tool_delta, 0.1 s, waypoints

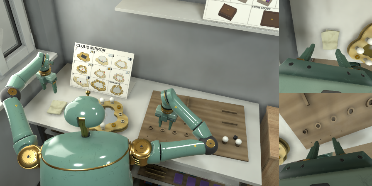R 161 1061 978, -1 100 0, 92 1 -40, 44. L -518 1022 1226, 1 100 0, 92 -1 -40, 70. Base. Camera 1163, 1 65 76, 100 -2 0

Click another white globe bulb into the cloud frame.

R524573502498500497505 L500499500500500500500 B500501500
